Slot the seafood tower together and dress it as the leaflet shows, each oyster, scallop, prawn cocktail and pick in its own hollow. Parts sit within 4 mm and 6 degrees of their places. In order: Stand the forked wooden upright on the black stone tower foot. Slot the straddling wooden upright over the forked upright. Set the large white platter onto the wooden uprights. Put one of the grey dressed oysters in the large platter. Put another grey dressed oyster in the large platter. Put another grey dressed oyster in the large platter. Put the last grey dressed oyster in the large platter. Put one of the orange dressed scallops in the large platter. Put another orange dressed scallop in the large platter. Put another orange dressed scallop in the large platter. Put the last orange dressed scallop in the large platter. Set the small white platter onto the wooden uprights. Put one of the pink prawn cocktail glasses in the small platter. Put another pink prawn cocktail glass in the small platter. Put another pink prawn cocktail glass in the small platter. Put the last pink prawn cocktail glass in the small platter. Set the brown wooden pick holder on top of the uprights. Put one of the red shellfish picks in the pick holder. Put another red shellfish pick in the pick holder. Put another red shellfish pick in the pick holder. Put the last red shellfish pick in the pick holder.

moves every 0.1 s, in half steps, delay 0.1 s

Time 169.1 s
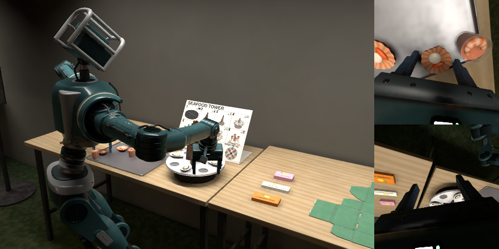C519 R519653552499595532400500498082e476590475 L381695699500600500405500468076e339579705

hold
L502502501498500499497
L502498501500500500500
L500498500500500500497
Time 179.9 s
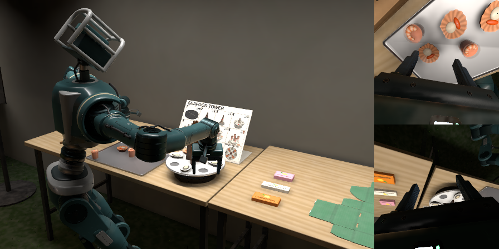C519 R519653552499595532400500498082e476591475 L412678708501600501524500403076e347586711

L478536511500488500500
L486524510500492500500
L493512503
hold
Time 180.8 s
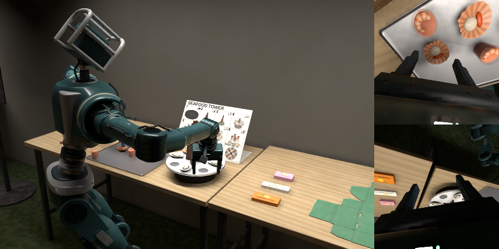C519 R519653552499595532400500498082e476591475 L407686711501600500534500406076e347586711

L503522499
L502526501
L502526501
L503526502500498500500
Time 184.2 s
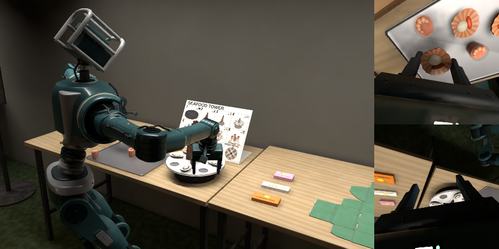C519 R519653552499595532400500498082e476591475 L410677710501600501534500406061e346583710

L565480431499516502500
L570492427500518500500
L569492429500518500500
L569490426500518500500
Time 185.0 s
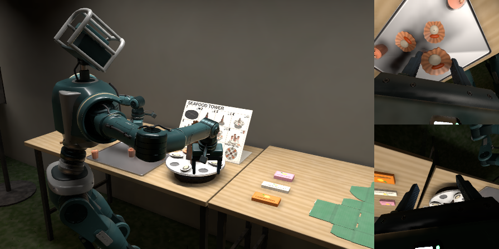C519 R519653552499595532400500498082e476591475 L438670679500600500508500400061e369615714

L568498430498518499500
L568496430500520500500
L569496429500520500500e605530468
L573494429500520500500e605510468
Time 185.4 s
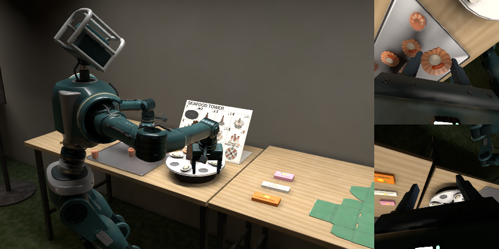C519 R519653552500595532400500498082e476591475 L453670664500600500493500400061e391628709

L574492432500518500500e602496466
L572494431499518497500
L571498430499518497500e591482461
L563504437498516499500
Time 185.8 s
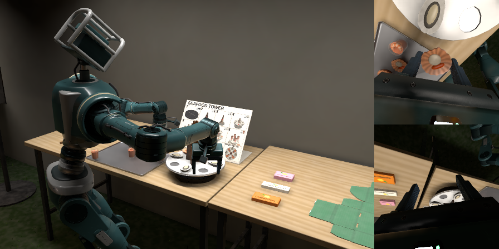C519 R519653552500595532400500498082e476591475 L469669649500600500479500402061e413629701

L558510445500512500500
L545518456
L536518466498502499500
L529518476
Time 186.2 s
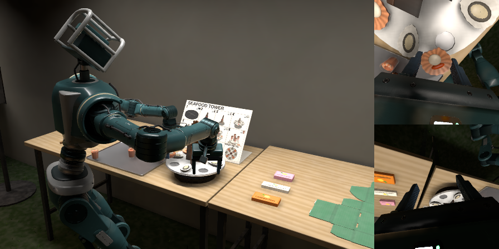C519 R519653552499595532400500498082e476591475 L480672637500600500472500404061e428627691

L525518481
L521514483
L514508488
L506504495
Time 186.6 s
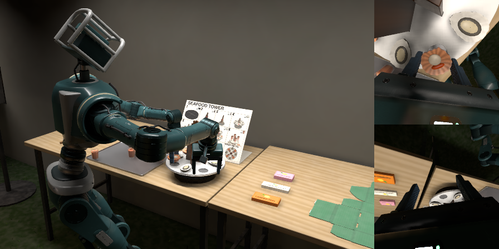C519 R519653552499595532400500498082e476591475 L485675633500600500472500404061e432629686

hold
L500500500
hold
L500500500
L500504500
L501508498
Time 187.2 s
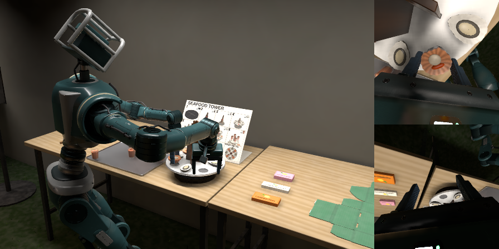C519 R519653552499595532400500498082e476591475 L486675633500600499472500404061e433629685

L501512498500502500500
L501514498
L501516498
L501514498
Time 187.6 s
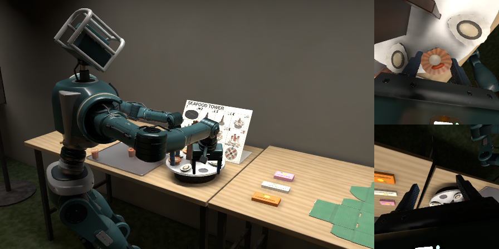C519 R519653552499595532400500498082e476591475 L486678633500600500471500404061e432630685

L500510500
L500506500
hold
hold
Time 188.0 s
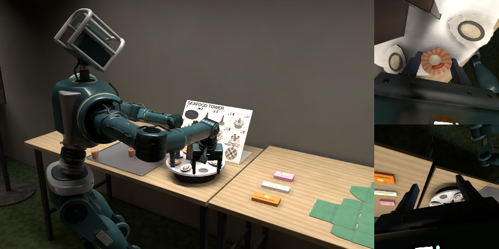C519 R519653552499595532400500498082e476591475 L486680633500600500471500404061e432631685

L500502500
L499502502
hold
hold
L501502503500500500514
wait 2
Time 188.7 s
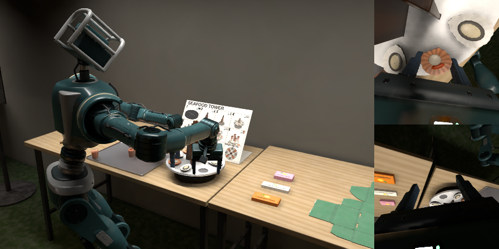C519 R519653552499595532400500498082e476591475 L486680633501600500471500404065e432631685

hold
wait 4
L499488502
L498470503e506482509
L492454509500498500500
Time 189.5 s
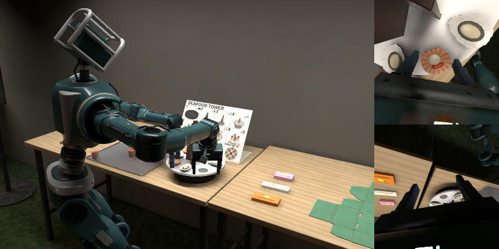C519 R519653552499595532400500498082e476591475 L486679633500600500471500404075e432631685

L482452519500492500500
L465470536500480500500
L451490553500470500500
L444500563500466500500
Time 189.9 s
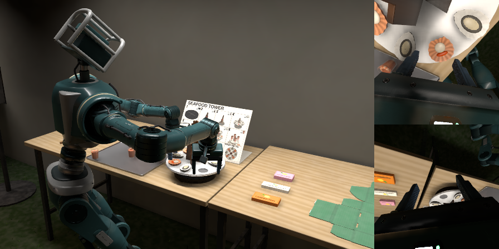C519 R519653552499595532400500498082e475591475 L482670637501600500478500402075e429627690

L443500568500466500500
L443500568499466502500
L445500569499466502500
L450500565502466501500
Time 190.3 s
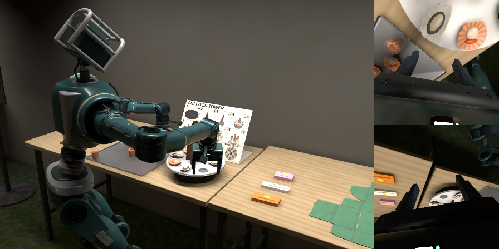C519 R519653552499595532400500498082e475591475 L470670652501600500504500400075e414628701

L453504560502466501500
L456508560500466500500
L456510560500466500500
L457510558499466502500
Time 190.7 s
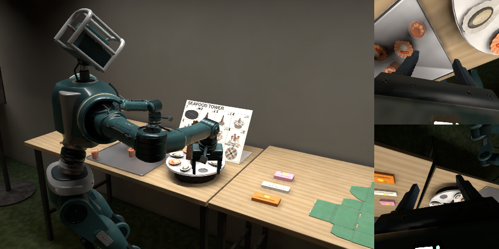C519 R519653552499595532400500498082e475591475 L459671665501600500530500405075e398626709

L457510558499466502500e435472520
L457508558500466500500
L456508560502466501500
L457508562502466501500
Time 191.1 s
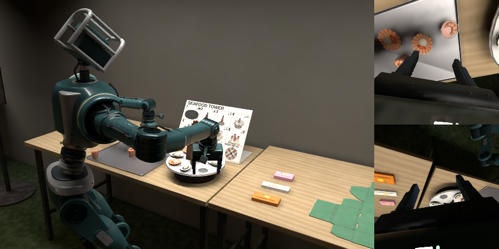C519 R519653552499595532400500498082e475591475 L450673678501600500553500415075e383620713

L457510562500464500500
L458510561500466500500
L461512560500468500500
L464520555500472500500
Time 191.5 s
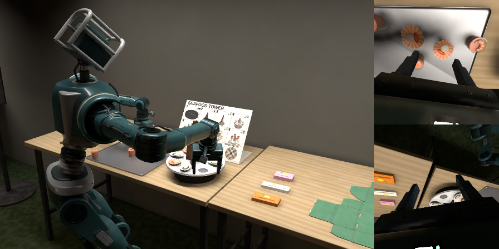C519 R519653552499595532400500498082e475591475 L441675692500600501574500432075e370613715

L466530549500476500500
L474538538500486500500
L481540528500492500500
L487532518
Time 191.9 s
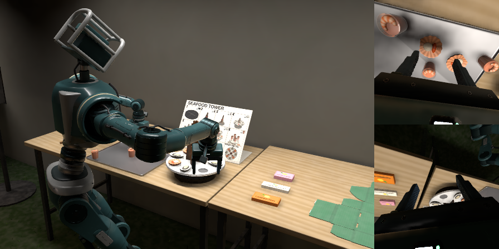C519 R519653552499595532400500498082e475591475 L434681702500600500584500446075e362608715

L492522511500498500500
L495510507
hold
L500500500
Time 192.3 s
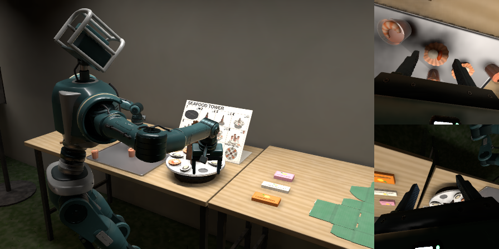C519 R519653552499595532400500498082e475591475 L432686705500600500585500448075e361608714

hold
hold
L501506498
L502514497
L501522498
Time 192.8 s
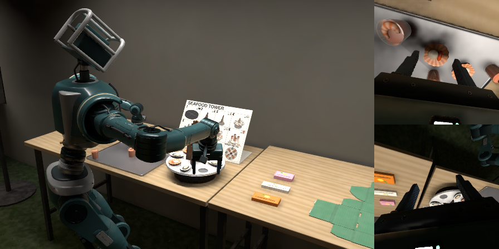C519 R519653552499595532400500498082e475591475 L432687705500600500585500448075e361609714

L500526500500502500500
L499528502
L500528500
L501520498
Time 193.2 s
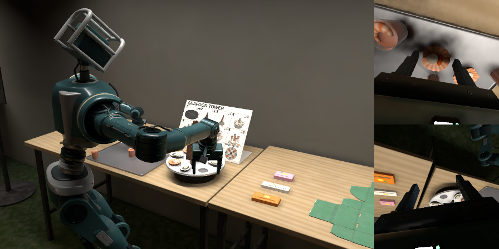C519 R519653552499595532400500498082e476591475 L432693705500600500585500447075e362611714

L500512500
hold
L500502500500502500500
hold
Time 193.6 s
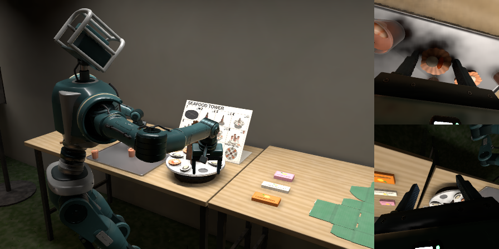C519 R519653552499595532400500498082e476591475 L432695705500600500585500447075e363613714

hold
L500500500500500500497
hold
L500500500500500500497
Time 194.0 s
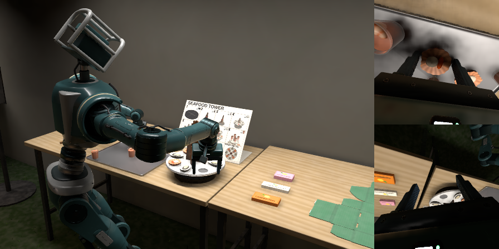C519 R519653552499595532400500498082e475591475 L432695705500600500584500446072e363613714

hold
L500500500500500500497
hold
L500500500500500500497
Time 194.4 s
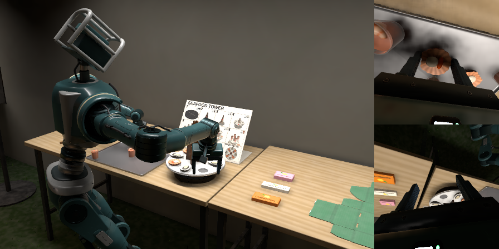C519 R519653552499595532400500498082e475591475 L432695705500600500584500446066e363613714

hold
L500500500500500500497
hold
L500500500500500500497
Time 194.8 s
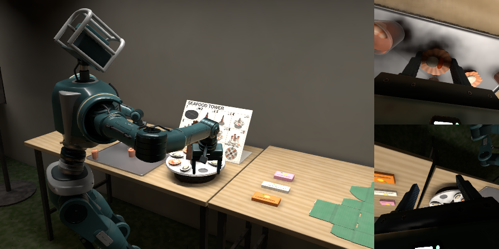C519 R519653552499595532400500498082e475591475 L432695705500600500584500446060e363613714

hold
L500500500500500500497
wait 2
L500480500
L502458501
L503436502
L504428498
